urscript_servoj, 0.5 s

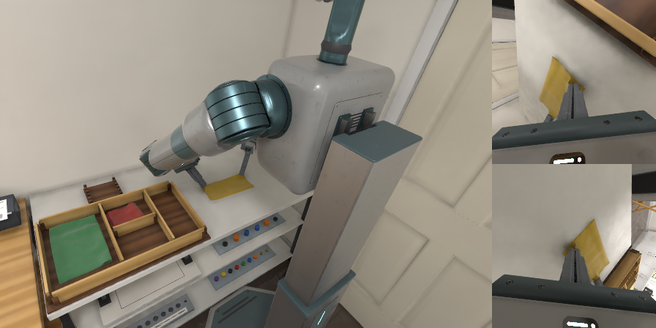R joints 56 33 -94 56 119 -66 -35, 551 -215 14, -34 51 -79, -54 57 61, 2. L joints 47 10 -65 45 87 -80 -25, 566 11 15, -41 -46 -79, 61 51 -61, 1. Torso joints 929. Base. Camera -319 550 855, 62 -56 -56, -60 -79 12
servoj([0.9690, 0.5767, -1.6410, 0.9747, 2.0716, -1.1587, -0.6054]) # right
rq_move(252) # right
servoj([0.8208, 0.1662, -1.1338, 0.7927, 1.5101, -1.3916, -0.4336]) # left
rq_move(252) # left
set_torso([0.929])
set_base([0.000, 0.000, 0.0000])

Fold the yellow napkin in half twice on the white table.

servoj([0.9668, 0.5689, -1.6388, 0.9592, 2.0720, -1.1615, -0.6110]) # right
rq_move(255) # right
servoj([0.8214, 0.1576, -1.1294, 0.7670, 1.5136, -1.3889, -0.4558]) # left
rq_move(254) # left
